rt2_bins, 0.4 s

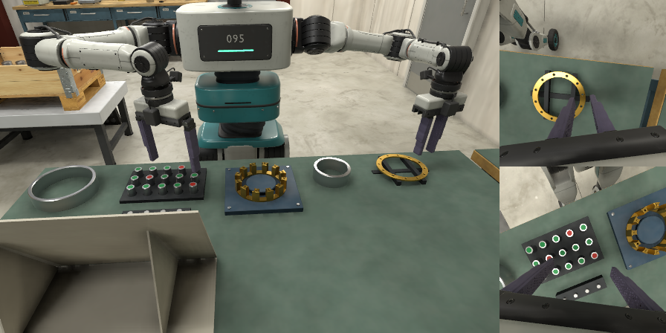R 374 -166 970, -2 4 -100, 49 87 3, 128. L 276 546 928, 0 0 -100, -28 96 0, 34. Base. Camera 1078 24 1405, -84 1 -55, 2 100 -2

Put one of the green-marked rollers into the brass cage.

0 129 126 126 121 125 131 0 128 128 128 128 128 128 187 128 128 128
